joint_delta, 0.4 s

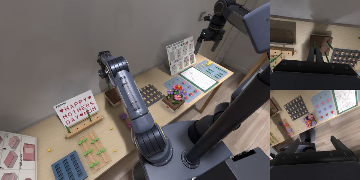R joints -36 7 -26 76 -17 100 8, 401 -252 522, 0 0 -100, 0 -100 0, 110. L joints 1 58 -14 52 -9 68 16, 638 293 193, 0 0 -100, 36 -93 0, 7. Torso joints 594. Base. Camera -150 361 924, 65 -24 -73, -30 -95 4

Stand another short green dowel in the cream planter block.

L502503500512500484501493 B500500500
